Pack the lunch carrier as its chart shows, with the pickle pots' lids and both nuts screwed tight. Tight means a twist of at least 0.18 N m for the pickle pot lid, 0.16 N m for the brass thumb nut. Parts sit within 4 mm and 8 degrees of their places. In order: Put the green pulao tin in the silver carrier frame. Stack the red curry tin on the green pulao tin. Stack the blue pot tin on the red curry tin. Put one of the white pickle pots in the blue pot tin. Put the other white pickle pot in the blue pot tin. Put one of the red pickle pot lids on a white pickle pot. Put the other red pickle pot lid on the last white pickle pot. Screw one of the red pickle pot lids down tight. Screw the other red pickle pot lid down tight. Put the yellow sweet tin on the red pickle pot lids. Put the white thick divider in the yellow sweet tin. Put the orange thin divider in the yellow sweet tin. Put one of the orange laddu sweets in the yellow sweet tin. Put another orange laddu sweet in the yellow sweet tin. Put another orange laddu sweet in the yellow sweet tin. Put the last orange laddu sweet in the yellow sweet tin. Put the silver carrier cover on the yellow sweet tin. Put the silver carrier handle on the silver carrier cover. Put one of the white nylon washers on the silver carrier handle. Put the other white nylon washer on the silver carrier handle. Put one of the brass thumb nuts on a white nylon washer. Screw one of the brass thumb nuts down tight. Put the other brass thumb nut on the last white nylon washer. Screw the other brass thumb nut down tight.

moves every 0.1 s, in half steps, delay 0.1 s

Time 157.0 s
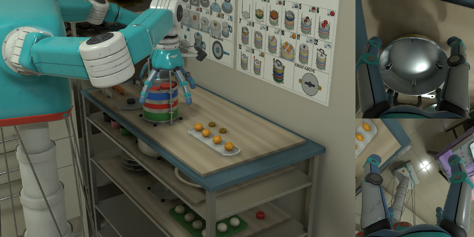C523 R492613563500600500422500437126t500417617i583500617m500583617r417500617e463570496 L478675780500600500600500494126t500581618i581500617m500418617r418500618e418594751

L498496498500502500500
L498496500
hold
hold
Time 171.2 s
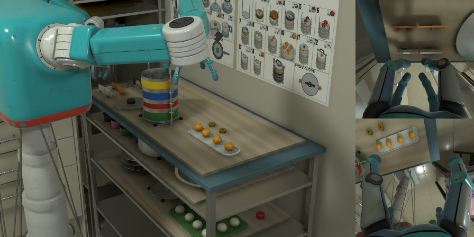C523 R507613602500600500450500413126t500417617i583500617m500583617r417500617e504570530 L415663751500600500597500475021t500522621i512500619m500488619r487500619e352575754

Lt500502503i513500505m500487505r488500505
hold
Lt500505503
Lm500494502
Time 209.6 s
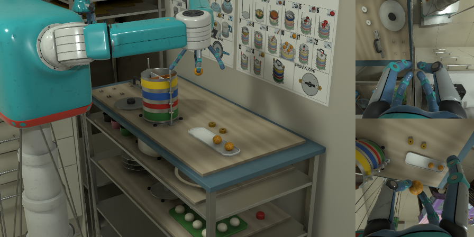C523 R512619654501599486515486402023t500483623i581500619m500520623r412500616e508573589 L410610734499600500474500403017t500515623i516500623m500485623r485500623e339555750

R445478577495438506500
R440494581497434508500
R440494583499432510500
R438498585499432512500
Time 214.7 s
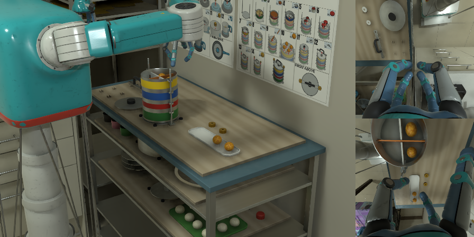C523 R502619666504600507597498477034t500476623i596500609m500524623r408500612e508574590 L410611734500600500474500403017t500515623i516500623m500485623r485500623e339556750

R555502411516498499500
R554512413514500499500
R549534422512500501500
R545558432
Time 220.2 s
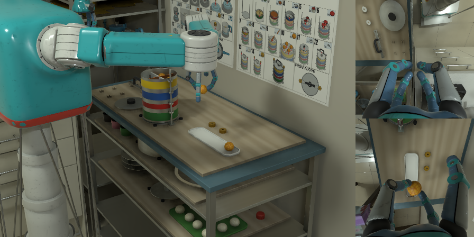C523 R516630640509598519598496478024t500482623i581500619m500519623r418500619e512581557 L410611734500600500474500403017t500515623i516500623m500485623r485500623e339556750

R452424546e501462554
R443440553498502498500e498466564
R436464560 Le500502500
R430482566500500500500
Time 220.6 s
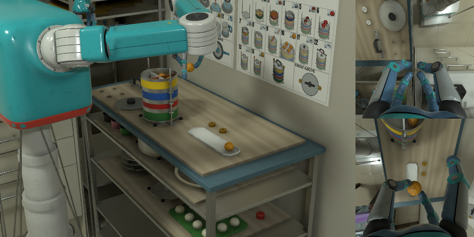C523 R504618652510598518597494478024t500482623i581500619m500519623r418500619e512574571 L409611734499600500474500403017t500515623i516500623m500485623r485500623e339557750

R425490569
R426502565
R427498568
R430498564
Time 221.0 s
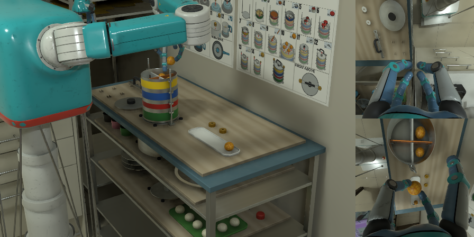C523 R488617667510598518597494478024t500482623i581500619m500519623r418500619e508573589 L410611734499600500474500403017t500515623i516500623m500485623r485500623e339556750

R441500553502502500500
R456504538
R474518522
R487534509
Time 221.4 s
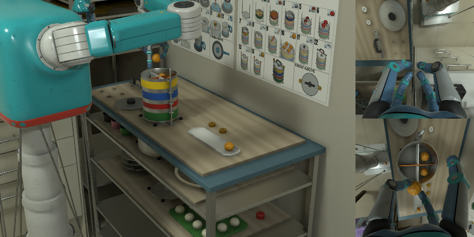C523 R478620676510598518597494477024t500482623i581500619m500519623r418500619e504574600 L409611734500600500474500403017t500515623i516500623m500485623r485500623e339556750

R494540501
R496536500
R498520498
hold
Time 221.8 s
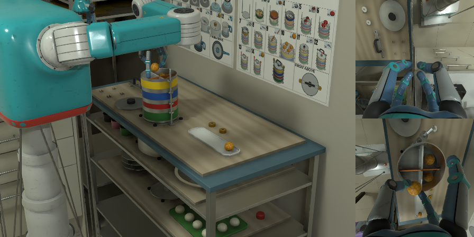C523 R477628676510598518597494477024t500482623i581500619m500519623r418500619e503578601 L410611734500600500474500403017t500515623i516500623m500485623r485500623e339556750

hold
hold
hold
R502514500
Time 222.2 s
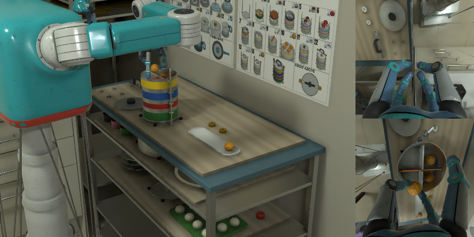C523 R477628676510598519597494477024t500482623i581500619m500519623r418500619e503578601 L410611734500600500474500403017t500515623i516500623m500485623r485500623e339556750

R502534500
R502542498
R502540498498500498500
R500532500
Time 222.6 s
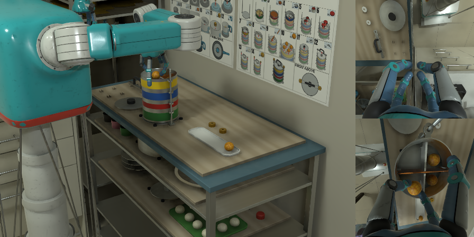C523 R478637676510598518597494477024t500482623i581500619m500519623r418500619e503583601 L410611734500600500474500403017t500515623i516500623m500485623r485500623e339556750

R498522500500500500500
R498518498
R498516498
R498508498
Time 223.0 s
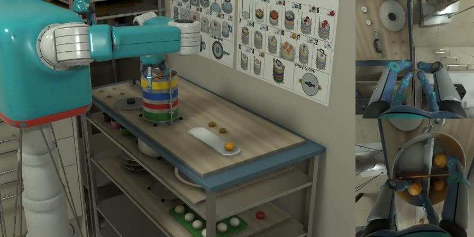C523 R478642676510598518597494477023t500482623i581500619m500519623r418500619e503586601 L410611734500600500474500403017t500515623i516500623m500485623r485500623e339556750

hold
hold
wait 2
Rt500503499m500496499
Rt500501500m500499500
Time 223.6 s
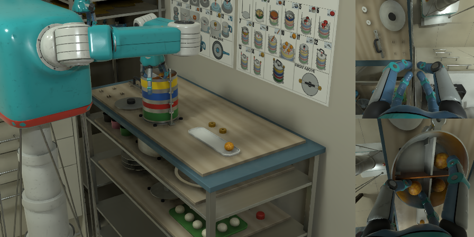C523 R478642676510598518597494476023t500482623i581500619m500519623r418500619e503586601 L410611734500600500474500403017t500515623i516500623m500485623r485500623e339556750

R500496500t500498500m500502500
R500494500t500497500m500503500
Rt500496500m500504500
R498490498
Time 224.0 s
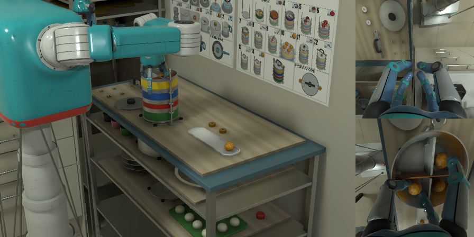C523 R478642677510598518597494476027t500480623i581500619m500521623r418500619e503586601 L410611734500600500474500403017t500515623i516500623m500485623r485500623e339556750

R498472498t500497500m500504500
R498450500
R500430500i506500497m500501500r495500497
R500416500i509500494r491500494
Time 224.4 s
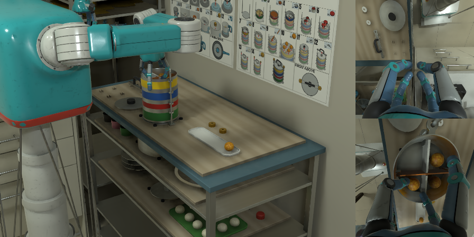C523 R478635676510598518597494477034t500477623i581500619m500524623r418500619e503581601 L410611734500600500474500403017t500515623i516500623m500485623r485500623e339556750

R502424496500502500500i510500493m500499500r490500493
R507444491500506500500i510500493r491500494
R520468478498516500500i508500494r494500495
R536484461496528502500r495500496
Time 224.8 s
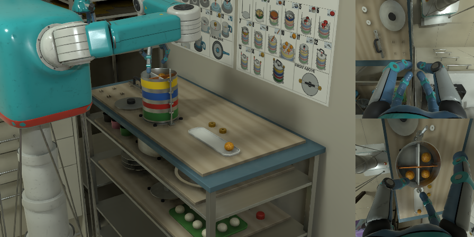C523 R480621675511598517596494473033t500477623i593500611m500524623r407500612e504574599 L410611734500600500474500403017t500515623i516500623m500485623r485500623e339556750

R553492445494538501500
R563494432492546499500i502500498r497500497
R567494426492550499500i502500498
R569496424494552497500
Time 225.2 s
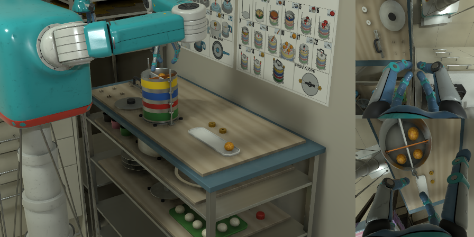C523 R492620662515599509584492446033t500477623i593500611m500523623r407500611e509572587 L410611734500600500474500403017t500515623i516500623m500485623r485500623e339556750

R571498424494552495500
R569504424496550496500i502500498
R567522428498548496500
R560542433500544496500i502500498
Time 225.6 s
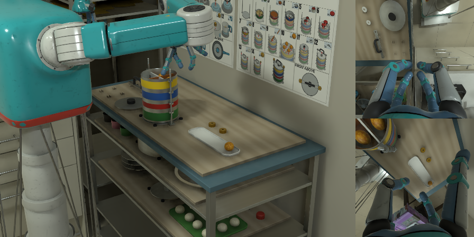C523 R508621646519598500556489418033t500477623i592500612m500523623r407500611e512573572 L410611734500600500474500403017t500515623i516500623m500485623r485500623e339556750

R554558441504540496500
R549568444506536499500i504500496
R549572444506536499500
R549572446506534499500
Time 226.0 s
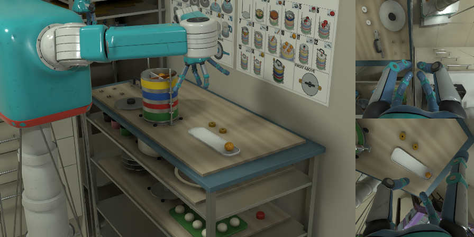C523 R520635633519598497529491405033t500477623i592500613m500523623r407500611e512580560 L410611734500600500474500403017t500515623i516500623m500485623r485500623e339556750

R547572446508534499500
R547570446508534497500
R547568448506532497500
R543564452506530499500
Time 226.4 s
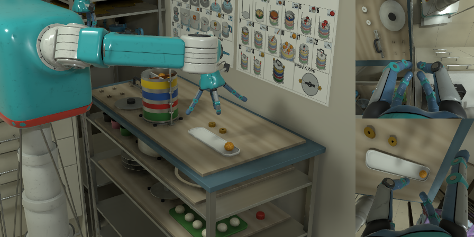C523 R531652621520598497502496400033t500477623i592500612m500523623r407500611e511587551 L410611734500600500474500403017t500515623i516500623m500485623r485500623e339556750

R532550461504524498500
R521532474504516498500
R511514487502508498500
hold
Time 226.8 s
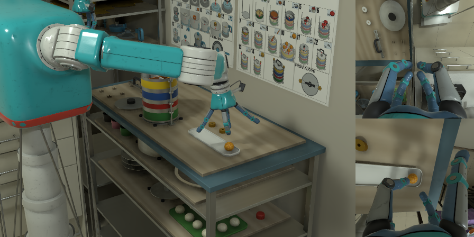C523 R538662614520598497486500401033t500477623i592500612m500523623r407500611e510590547 L410611734500600500474500403017t500515623i516500623m500485623r485500623e339556750

hold
hold
hold
R498512502500502500500
R496528504
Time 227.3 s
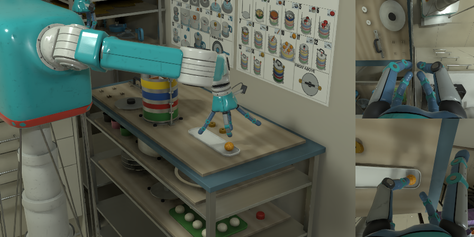C523 R538662614520598497486500401033t500477623i592500612m500523623r407500611e510591548 L410611734500600500474500403017t500515623i516500623m500485623r485500623e339556750

R496538502502502502500
R498536500
R498534500500500500500
R498528500
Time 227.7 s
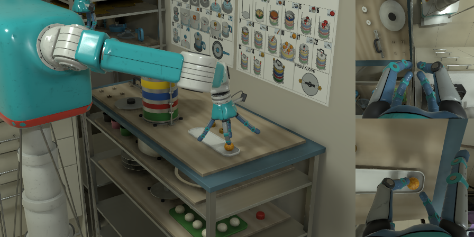C523 R538671615519598497484500401033t500477623i592500612m500523623r407500611e509596550 L410611734500600500474500403017t500515623i516500623m500485623r485500623e339556750

R500512498
hold
R498496500
hold
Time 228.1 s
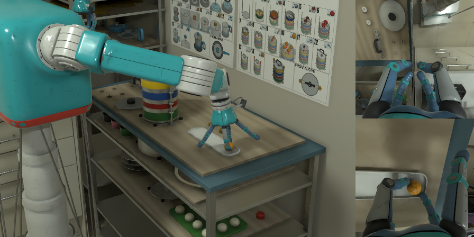C523 R538674615519598497484500401033t500477623i592500612m500523623r407500611e509597550 L410611734500600500474500403017t500515623i516500623m500485623r485500623e339556750

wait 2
Rt500505500m500495500r497500497
hold
Rt500505500m500495500
Rt500504500m500495500
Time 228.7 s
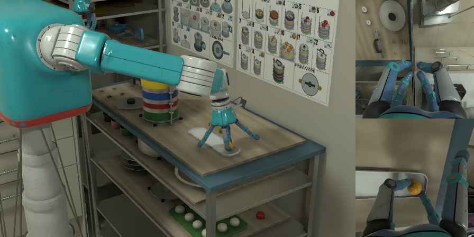C523 R538674615519598497484500401025t500481624i592500612m500520624r407500611e509597550 L410611734500600500474500403017t500515623i516500623m500485623r485500623e339556750

Rt500503498i504500497m500495498r498500498
Rt500505497i501500499m500492496r501500500
R498488498i498500501r502500502
R500470498t500507498i496500503m500491497r502500502
R500458500i495500504m500492497r502500501
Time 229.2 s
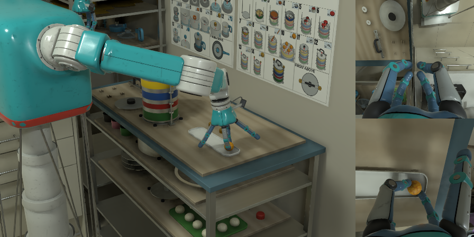C523 R538673615519598497484500401023t500481623i592500612m500518623r410500614e509596549 L410611734500600500474500403017t500515623i516500623m500485623r485500623e339556750

R500456500i495500504
R498468500i494500504r501500501
R498484500i496500502r504500503
R500494498
